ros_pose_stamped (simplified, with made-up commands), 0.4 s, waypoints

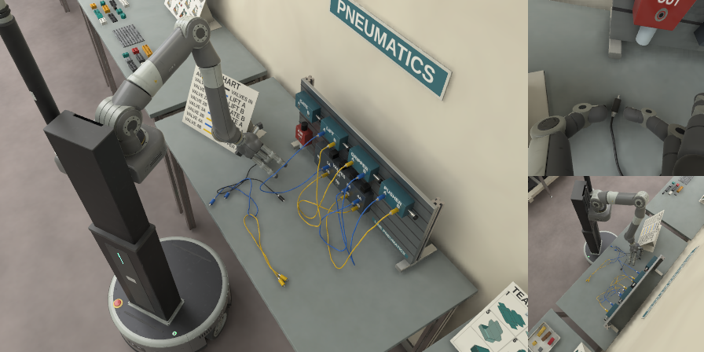R 496 -316 31, 48 -44 -76, -57 -82 11, 23, tips 0 -25 158, 30 124 157, 0 22 160, -30 124 157. Base. Camera -719 -961 1515, 57 31 -76, 46 -89 -2
pose: {position: {x: 0.4960, y: -0.3160, z: 0.0311}, orientation: {x: 0.902, y: -0.262, z: 0.309, w: 0.152}}
gripper: {position: 0.0231}
thumb: {thumb_x: 0.0000, thumb_y: -0.0247, thumb_z: 0.1580}
index: {index_x: 0.0303, index_y: 0.1244, index_z: 0.1572}
middle: {middle_x: 0.0000, middle_y: 0.0217, middle_z: 0.1601}
ring: {ring_x: -0.0303, ring_y: 0.1244, ring_z: 0.1571}
base: {forward: 0.0000, left: 0.0000, turn_left: 0.000}

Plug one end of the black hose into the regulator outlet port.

pose: {position: {x: 0.4990, y: -0.3180, z: 0.0067}, orientation: {x: 0.889, y: -0.272, z: 0.326, w: 0.174}}
gripper: {position: 0.0234}
thumb: {thumb_x: 0.0000, thumb_y: -0.0253, thumb_z: 0.1578}
index: {index_x: 0.0303, index_y: 0.1236, index_z: 0.1574}
middle: {middle_x: 0.0000, middle_y: 0.0216, middle_z: 0.1602}
ring: {ring_x: -0.0303, ring_y: 0.1243, ring_z: 0.1578}
